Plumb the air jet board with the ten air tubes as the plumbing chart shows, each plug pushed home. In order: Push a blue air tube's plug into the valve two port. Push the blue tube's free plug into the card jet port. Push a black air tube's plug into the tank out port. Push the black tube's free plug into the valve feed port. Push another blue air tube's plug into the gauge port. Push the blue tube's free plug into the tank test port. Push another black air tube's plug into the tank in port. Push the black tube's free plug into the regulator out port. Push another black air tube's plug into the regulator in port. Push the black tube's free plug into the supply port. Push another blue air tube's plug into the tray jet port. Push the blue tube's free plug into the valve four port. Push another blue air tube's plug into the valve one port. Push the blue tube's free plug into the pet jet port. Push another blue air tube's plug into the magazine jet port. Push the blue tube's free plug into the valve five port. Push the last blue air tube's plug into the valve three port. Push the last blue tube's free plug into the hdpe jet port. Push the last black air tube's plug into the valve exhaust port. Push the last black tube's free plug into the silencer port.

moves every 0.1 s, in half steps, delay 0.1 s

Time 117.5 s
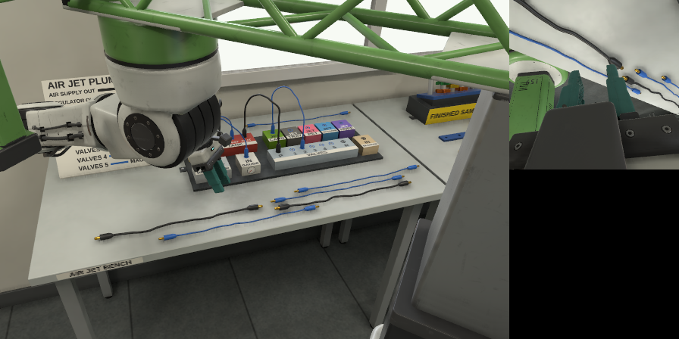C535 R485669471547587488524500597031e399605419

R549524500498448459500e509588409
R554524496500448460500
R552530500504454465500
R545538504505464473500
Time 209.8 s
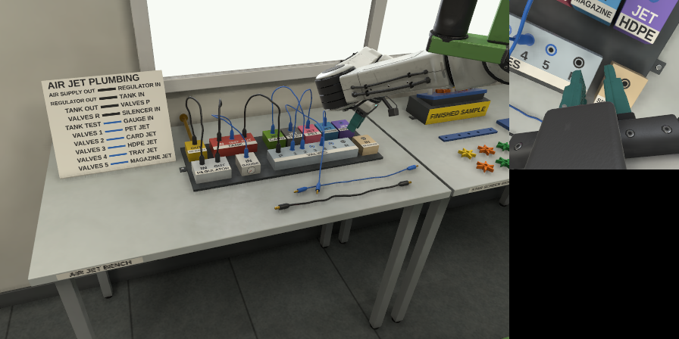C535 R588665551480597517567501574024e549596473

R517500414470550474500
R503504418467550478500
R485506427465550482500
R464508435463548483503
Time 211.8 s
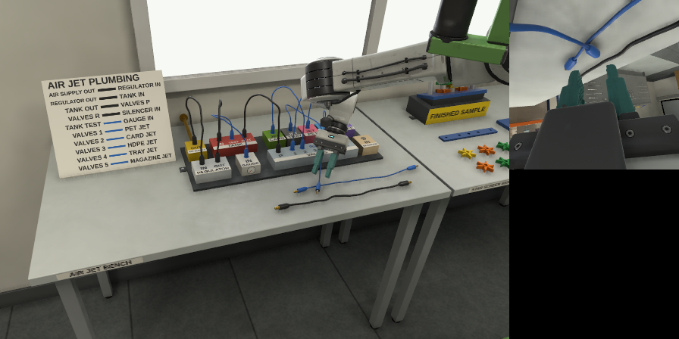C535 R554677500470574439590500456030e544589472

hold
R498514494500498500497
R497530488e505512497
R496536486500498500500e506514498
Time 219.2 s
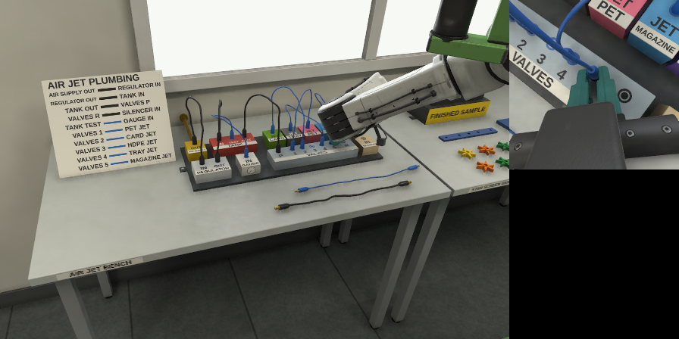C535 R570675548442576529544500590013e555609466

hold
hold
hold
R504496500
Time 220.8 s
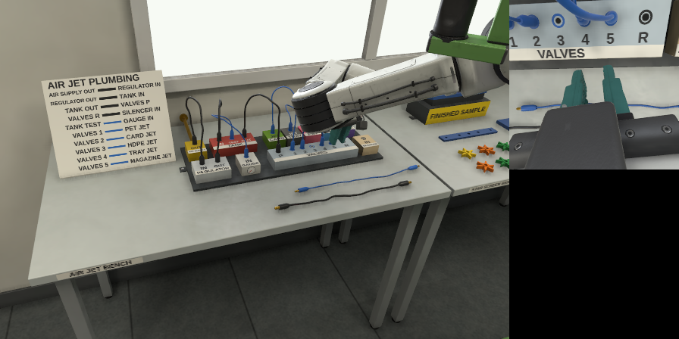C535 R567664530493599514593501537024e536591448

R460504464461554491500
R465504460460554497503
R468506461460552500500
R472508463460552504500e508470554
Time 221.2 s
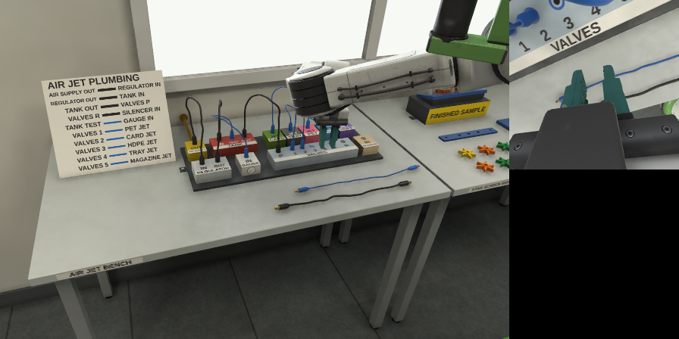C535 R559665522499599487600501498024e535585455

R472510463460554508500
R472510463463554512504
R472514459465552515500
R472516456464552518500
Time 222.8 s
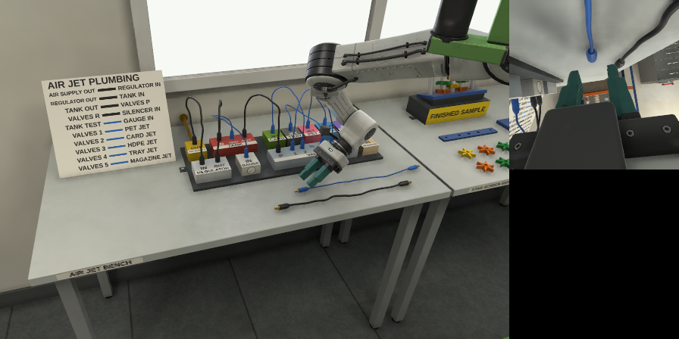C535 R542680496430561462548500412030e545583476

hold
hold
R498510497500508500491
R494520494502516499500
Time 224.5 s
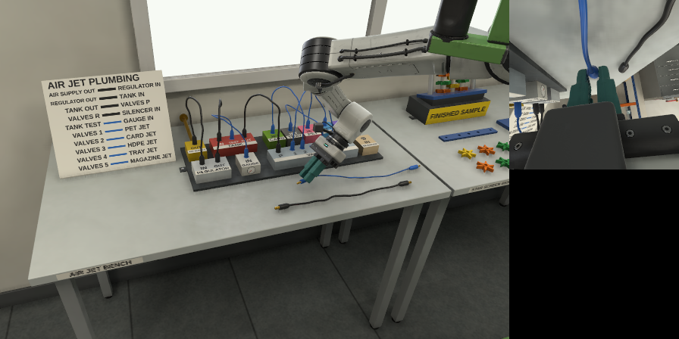C535 R542675499445577466553501415013e536575466

R505450537533458458500
R506456536536458460500e468488419
R507464538541458464500e475498419
R512472537544458468500
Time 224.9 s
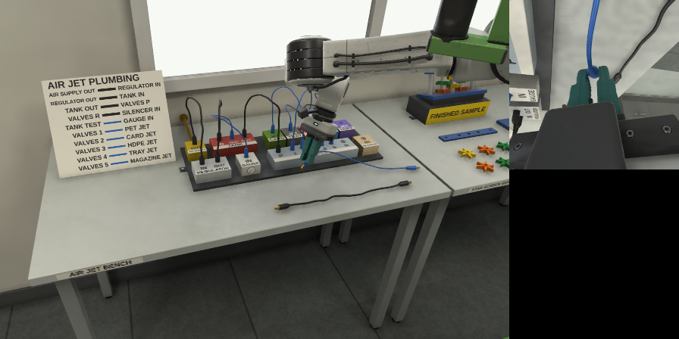C535 R543665507479595476576501435013e530572450

R516480537545458469500
R517486539547460473500
R520490542550460478500
R521494541550458482500
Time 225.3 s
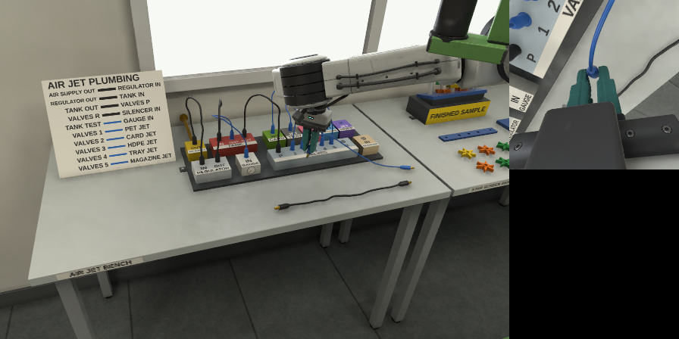C535 R546661515502600506592501461013e529580432

R520498539551458484500e521560421
R521500541552460488500
R523504544552460493500
R522518564546466497500
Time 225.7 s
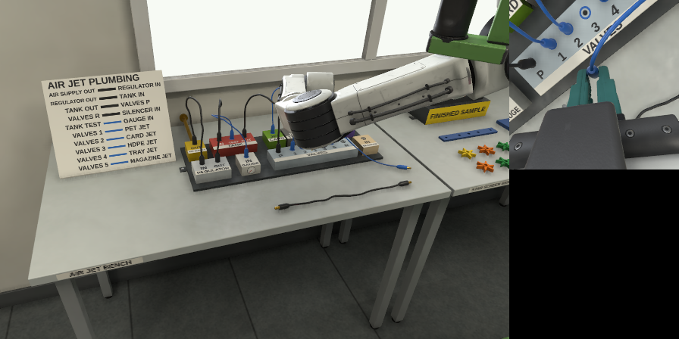C535 R550661524504590543600500490013e535594417

R518532581535472499500
R510536576519484500500
R505530556507494500500
R500516531
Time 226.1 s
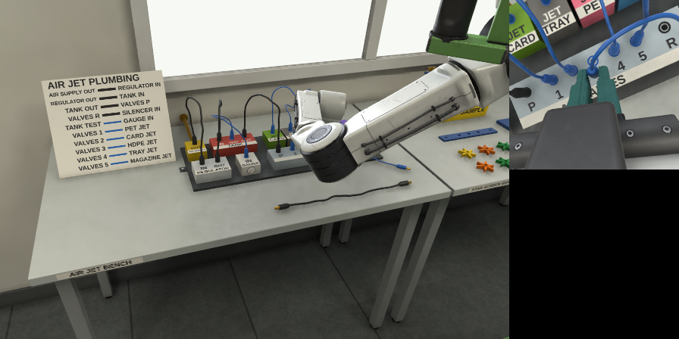C535 R553667539496579561600500507013e542607423

hold
hold
R500500500
hold
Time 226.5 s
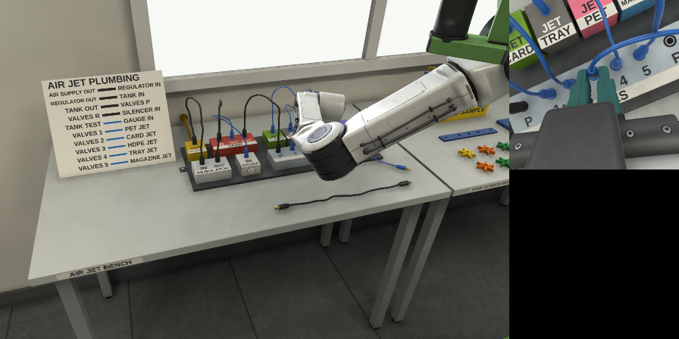C535 R553668541496579561600500507013e542607425

R500500500
hold
hold
R497502499501500502500
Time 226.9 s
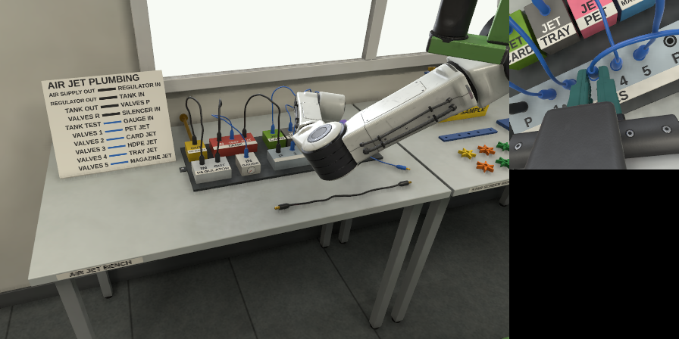C535 R553668542496579561600500507013e542607425

R494504502
R496508500
R498510501
R502510499
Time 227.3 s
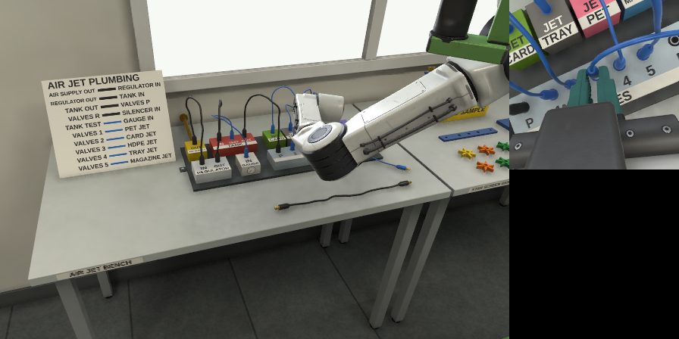C535 R552670542495579562600500507013e543608425

R501510502
R501512502
R501512502
R500512500
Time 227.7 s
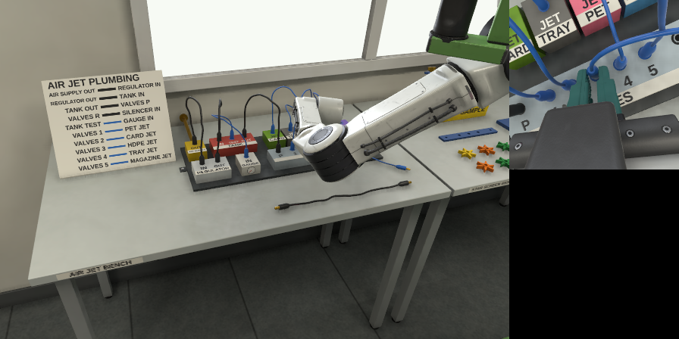C535 R552672542495579562600501507013e543608425

R500514500
R498514501e499498506
R498516501
R500518500
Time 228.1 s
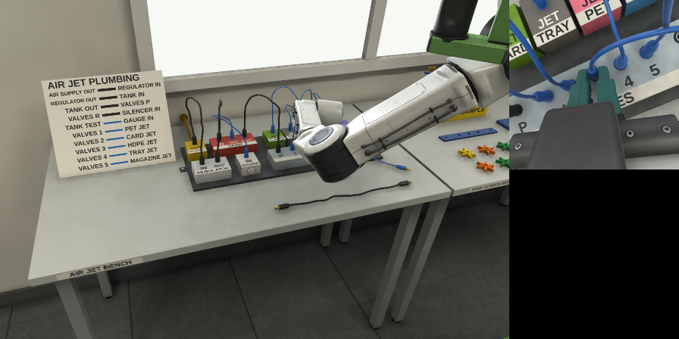C535 R552673542496578563600500507013e543608425

R499520498
R501522497
R500522500
R502522499
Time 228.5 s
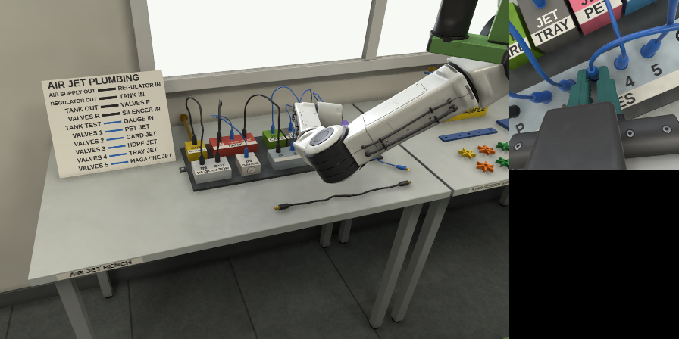C535 R552674542495577563600500507013e544609425

R500498500500500500500
R500498500498500501500
R500498500
hold
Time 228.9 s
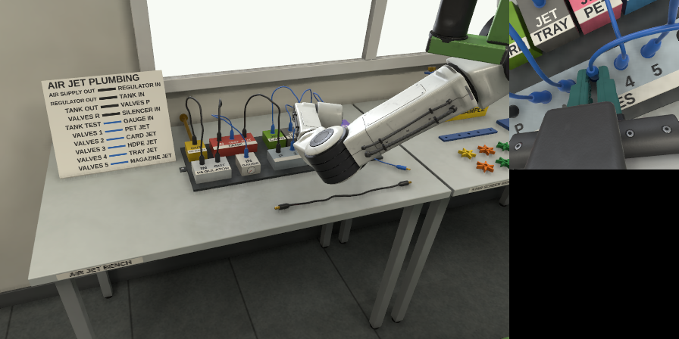C535 R552675542495578563600501507013e544609425

hold
hold
R500496500497500499500
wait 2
R500496500500500500514
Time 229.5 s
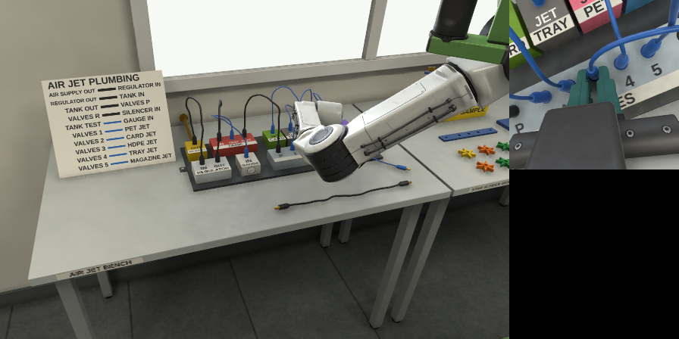C535 R552675542496579561600500507013e544609426

R500496500500500500508
hold
hold
R501498494
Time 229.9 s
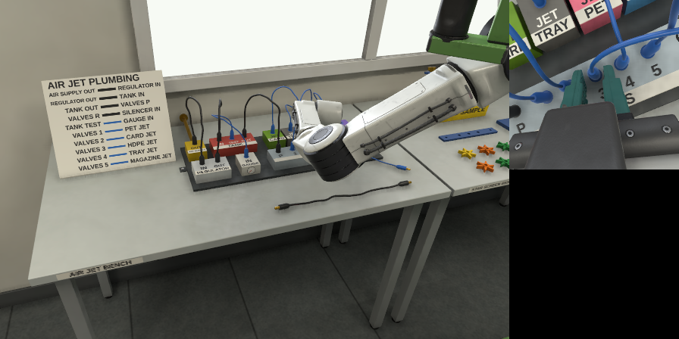C535 R552674542496579561600500507027e544609426

R504486469
R509472440497498499500
R528462421487490499500
R549462417475480497500
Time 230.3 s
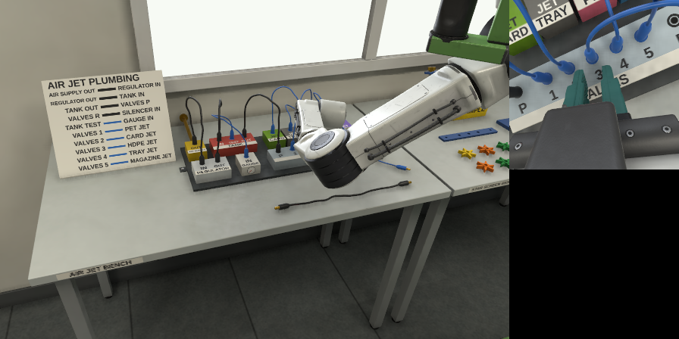C535 R555669532494581559600500510021e544608416

R568472421461472494500e500500507
R577480423451464490503e498504542
R583488426448462485500e504512559
R587492428449462483505e513522562
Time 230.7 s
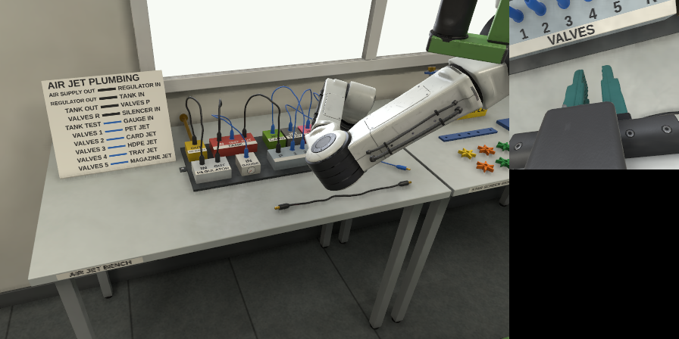C535 R570664516490595530595499533021e544609421

R591500438449462480500e525532565
R592504451452462476506e524526572
R588506482454462472500e510502591
R587506514455462469500e506488607
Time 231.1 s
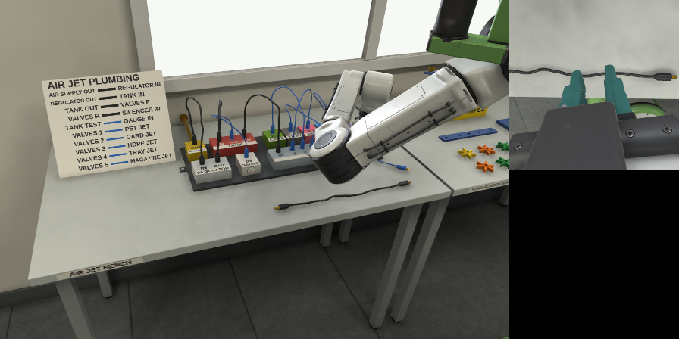C535 R589665506504600495582499557027e548613436

R588508542458460467500e529502609
R591510558460460464500e554524596
R590512568465462460505e565532584
R588514572469462458503e568532573
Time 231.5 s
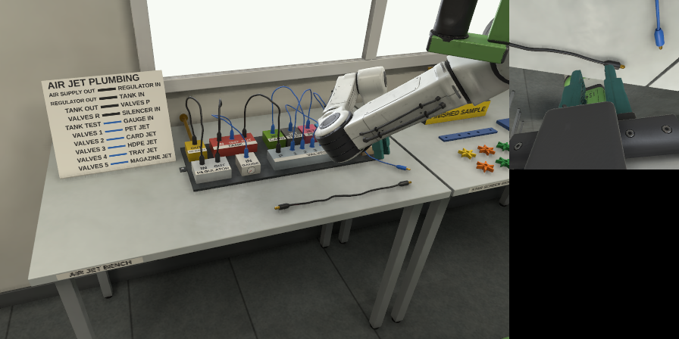C535 R607667518533590472563500578032e556616457

R588518572472462456500e569530560
R582524566476462458500
R556540540485472469500
R528550511493484481500
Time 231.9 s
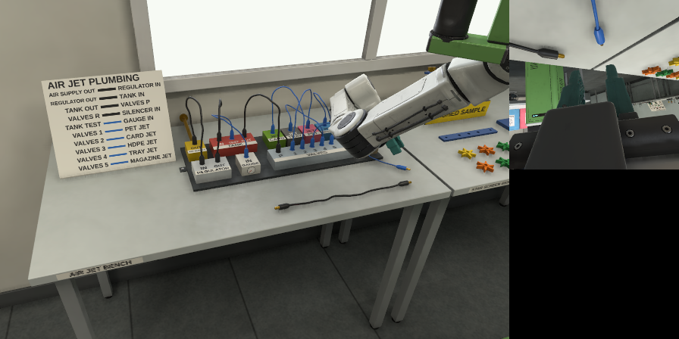C535 R622672530563571470542501591030e569621467

R509536499
R502516499
hold
R500500500500498500500
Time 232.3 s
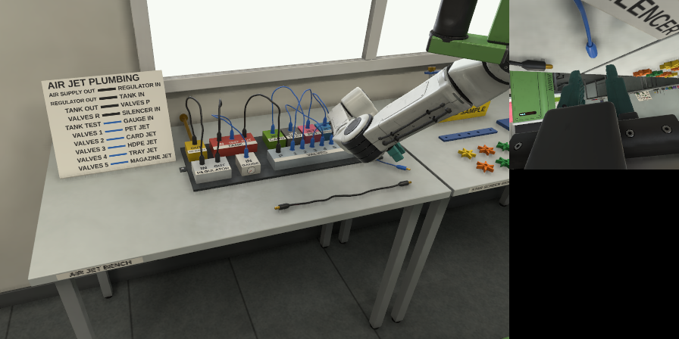C535 R623677530567569471540500592030e572623466

hold
R500500500500500500500
R503510498500502500494
R508526497
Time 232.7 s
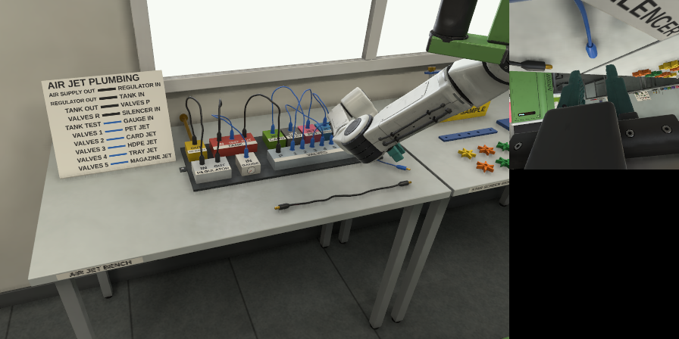C535 R624678530567568471539500592030e572623466

R511536495500502500500
R511536495500502500504
R508528495
hold
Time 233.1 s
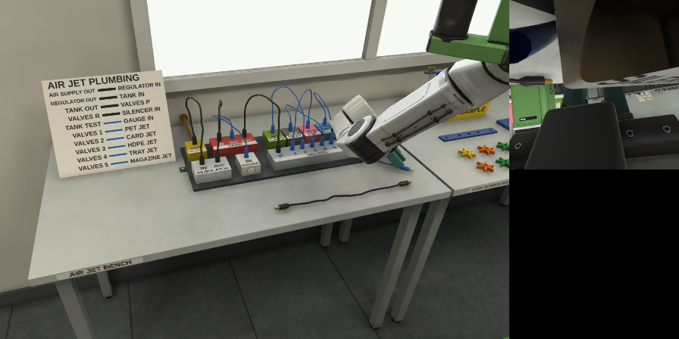C535 R626685529567568470540500591024e575625467

hold
hold
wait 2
R510500496
R519500493500502500500
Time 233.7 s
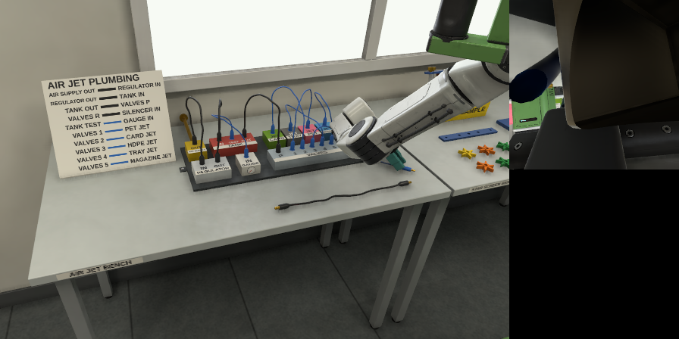C535 R626685529567568470540500592024e575625466

R522500491
R519500493
hold
R504500500500500500477
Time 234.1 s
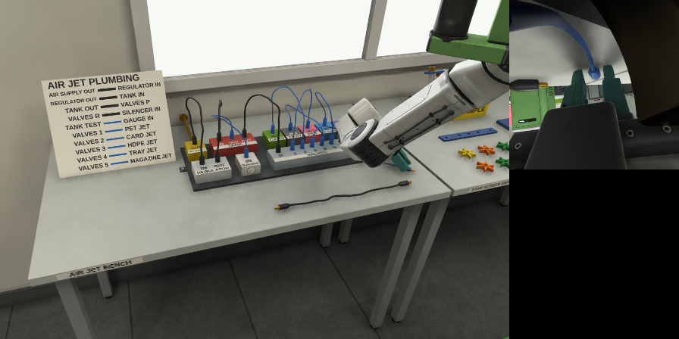C535 R630685527566568470541500591024e576626466

hold
hold
hold
hold
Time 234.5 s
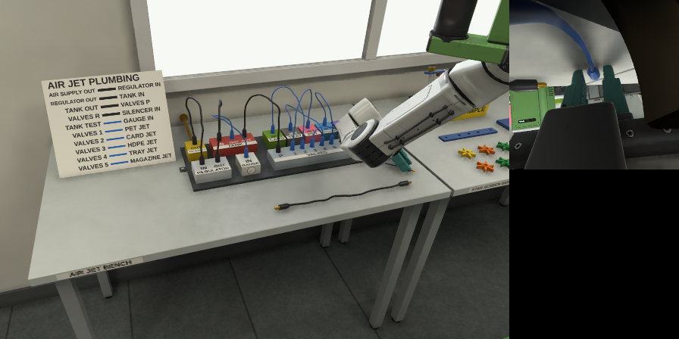C535 R630685527566568470541500591014e576626466

hold
R500496500501500502500
R502474499506500513500e480494491
R504450500513502527500e468488487
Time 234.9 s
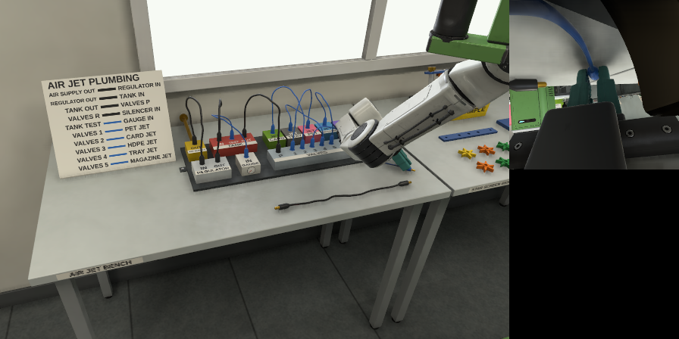C535 R630683527564571471541500591013e575626465

R504436500520502542500e462480493
R499436503524502553500e461468510
R484444520527502558500e463454535
R467454542527502558500e471442556
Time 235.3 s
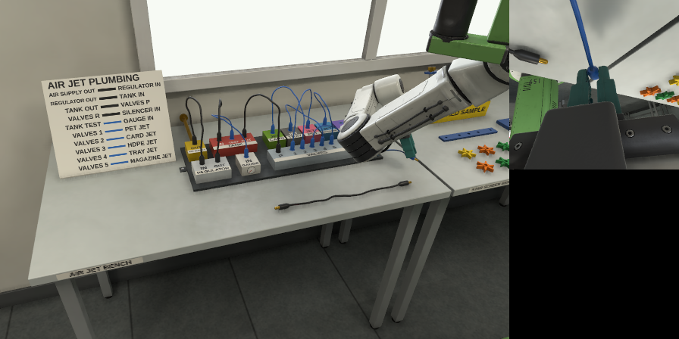C535 R629671529533593484542500591013e567620467

R449466565526502557500e483436570
R436476583528502556500e491434572
R429484594526502552500e499436569
R427490598524500549500e507442564
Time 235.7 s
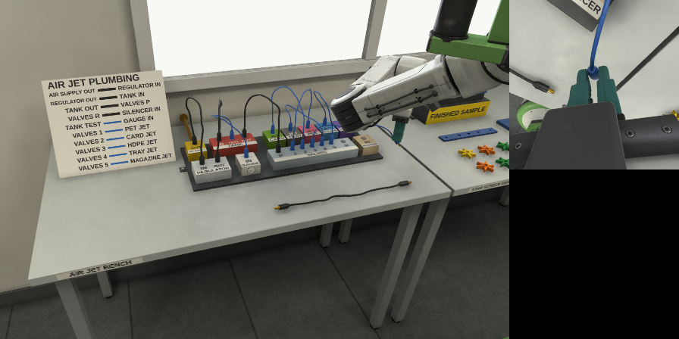C535 R617665545494600503543500590013e565606482

R425492599523500544500e515450557
R423494599522502543500e517454549
R424496600521502541500e525460548
R424500600521502541500e533466545
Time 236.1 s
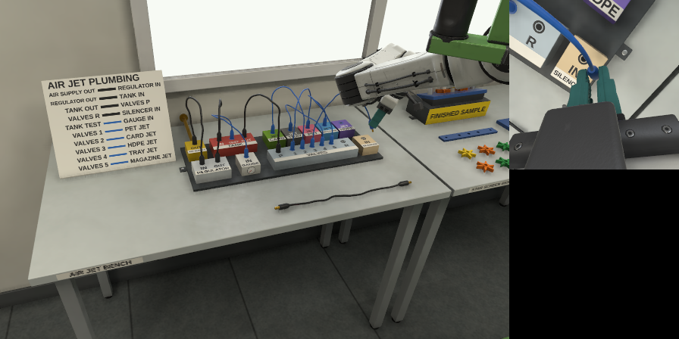C535 R601664566463591518544500590013e569596493

R425502595520502539500e538474542
R427504586519502538500e542482537
R442516565514500529500e540494527
R462524541510500520500e534504516
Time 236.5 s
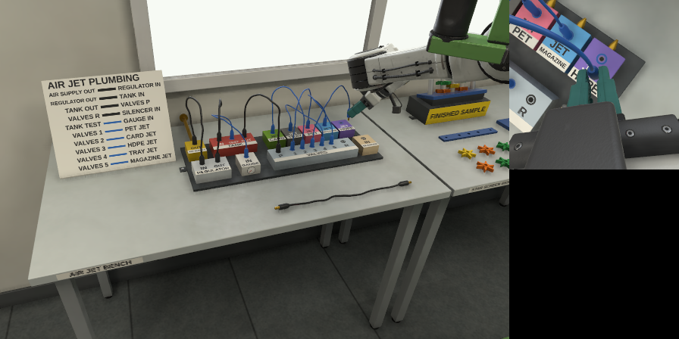C535 R586665584441576528544500590013e577592501

R481520519
R493510504
hold
hold
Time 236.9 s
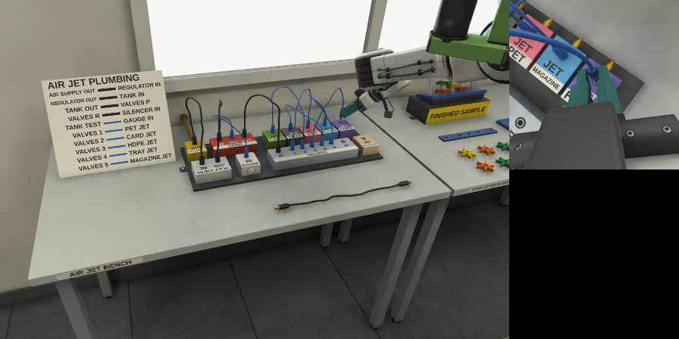C535 R584668586439573530544500590013e580593502

hold
R502502499
R505502497
R507504496
R503508498
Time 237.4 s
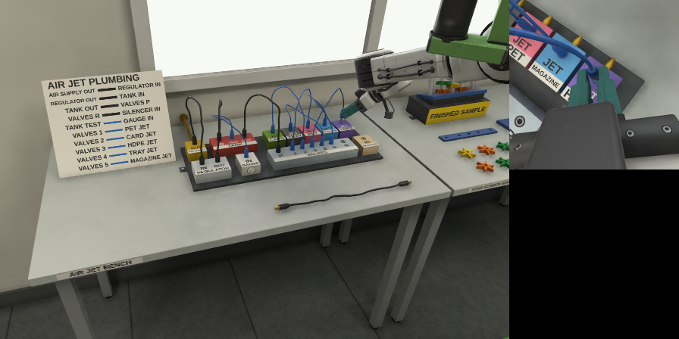C535 R585668586439573530544500590013e580593502

R500512500
R500512500
R500512500
R502512499
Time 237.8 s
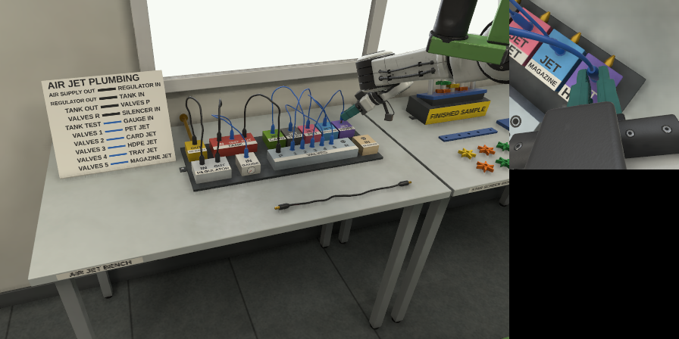C535 R585671586439573530544500590013e581594502

R502512499
R501512497
R502514496
R502514496
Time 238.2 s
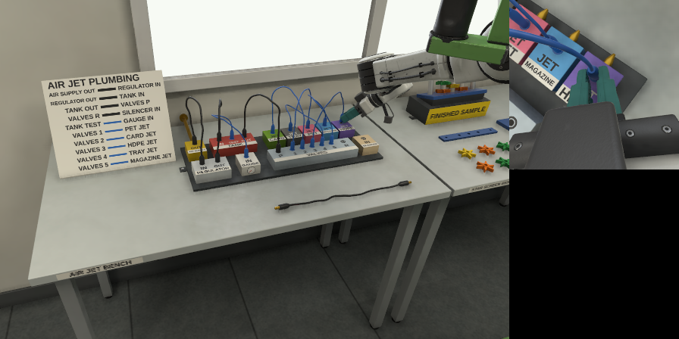C535 R585672586438572530544500590013e582595502

R503516498
R502518499
R502520499
R501520497
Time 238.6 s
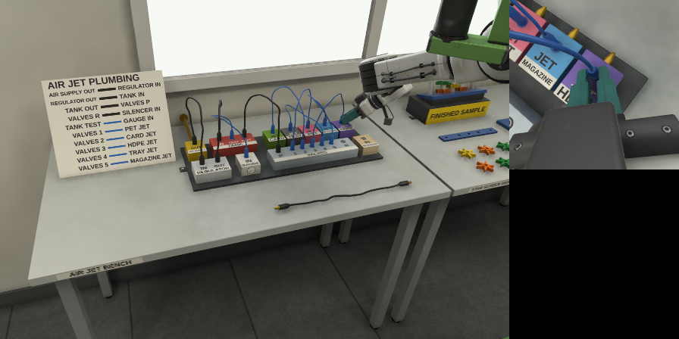C535 R585674586438572530544500590013e584596502

R501522497
R502524496
R500500500500500500500
R502500499499500498500
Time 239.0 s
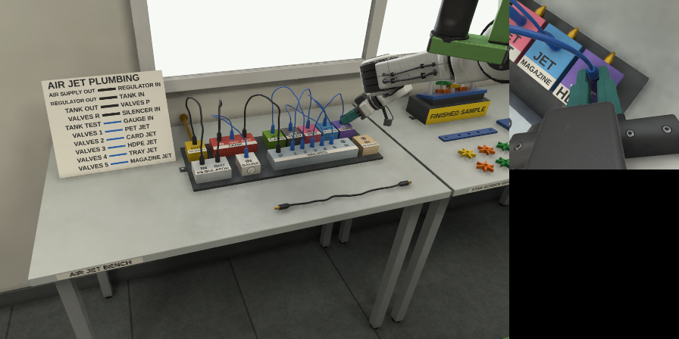C535 R585674586437572530544500590013e584596502

hold
hold
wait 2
R503500498499502498500
hold
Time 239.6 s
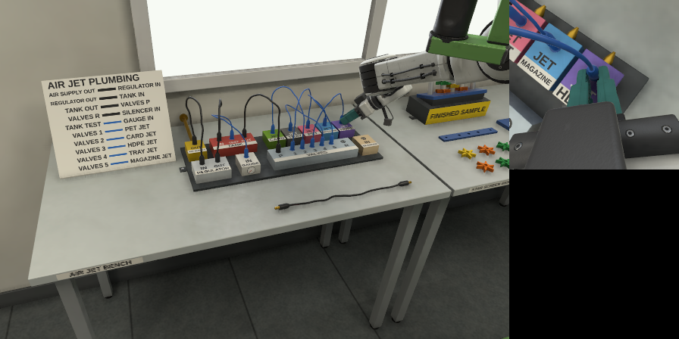C535 R585674586438572530544500590013e584596502

hold
R503502498499500498515
R503502498499500498508
hold
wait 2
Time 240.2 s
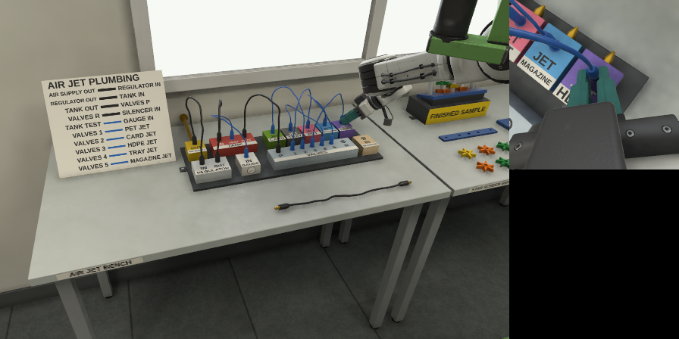C535 R585674586438573530544500590019e583597502

hold
R506498498
R527482487
R548462472
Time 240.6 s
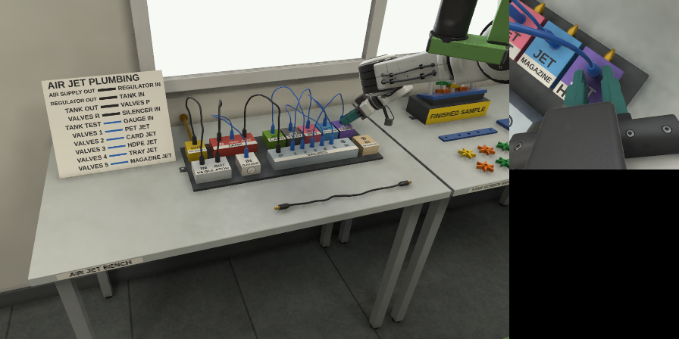C535 R587673585439573530544500590021e583597501

R552436458498496494500
R542416450494492487500e458472493
R530404446492490484500e451464493
R523402443490490480500e451468490
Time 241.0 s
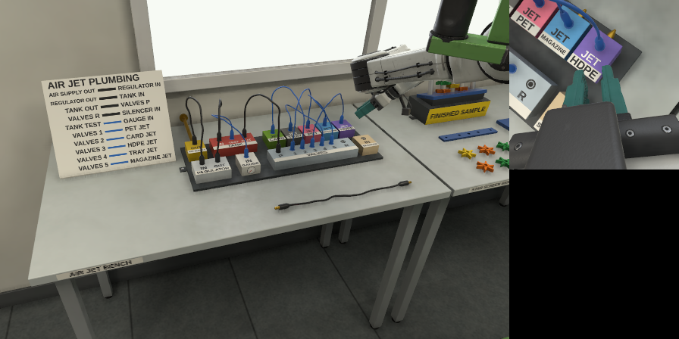C535 R597657575444578526541499591021e575592500

R517406437489488479500e452476483
R514412429489486479500e451470482
R517430414489486476500e445456480
R520448400490486473500e439450475
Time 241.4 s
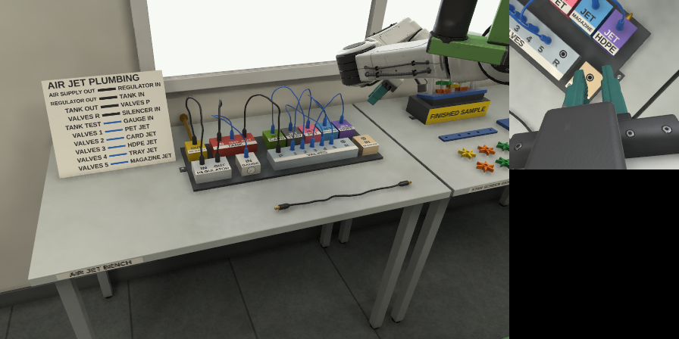C535 R601640560456588516533499594021e564585496

R520466390491486475500e441452471
R523480383491486475500e444454467
R524492381491488475500e446456463
R525500382491488475500e453474459
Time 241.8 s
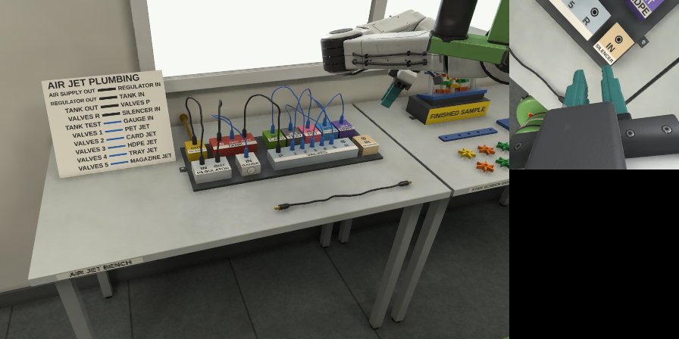C535 R606635536471595508525499597021e552576489

R524502395492488479500e461500456
R521502413494490483500
R512500448495494489500
hold
